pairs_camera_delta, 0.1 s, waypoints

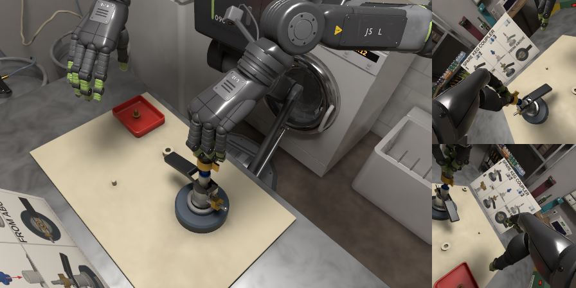R -200 -122 636, -16 73 67, -24 63 -74, 96, tips 15 -12 123, 21 106 124, 4 106 126, -13 107 122, -28 104 102. L -15 2 552, -14 72 68, 80 -32 50, 0, tips 16 -39 124, 21 -48 125, 4 -56 126, -12 -47 122, -28 -49 109. Base. Camera 1528, 8 -65 -76

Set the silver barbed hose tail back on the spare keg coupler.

R: position x=+0 y=+0 z=+1 rotation rx=-0.1 ry=-0.3 rz=-0.2 thumb thumb_x=+0 thumb_y=+0 thumb_z=+1 index index_x=+0 index_y=+0 index_z=+1 middle middle_x=+0 middle_y=+0 middle_z=+0 ring ring_x=+0 ring_y=+1 ring_z=+0 little little_x=+0 little_y=+0 little_z=+0 | L: position x=+0 y=+1 z=+4 rotation rx=+0.5 ry=+0.2 rz=+0.0 thumb thumb_x=-1 thumb_y=-10 thumb_z=-3 index index_x=+0 index_y=+2 index_z=-1 middle middle_x=+1 middle_y=+10 middle_z=-5 ring ring_x=+0 ring_y=-1 ring_z=+0 little little_x=+0 little_y=+0 little_z=+0 | base forward=+0 left=+0 turn_left=+0.0
